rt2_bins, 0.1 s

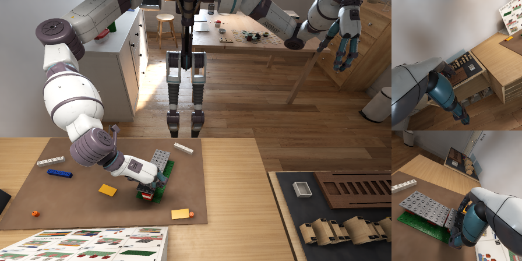R 814 -165 93, -5 2 -100, 29 96 0, 33, tips 23 21 138, 24 95 139, 9 55 82. L 455 544 412, 0 0 -100, -100 0 0, 119, tips 21 13 152, 30 -130 154, 6 -130 154. Base. Camera 1140 -51 748, -66 9 -74, 6 100 6

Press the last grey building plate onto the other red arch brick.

0 128 128 128 128 128 128 217 128 128 128 128 128 128 128 128 128 128 128 128 128 128 128 0 128 128 128 128 128 128 128 128 128 128 128 128
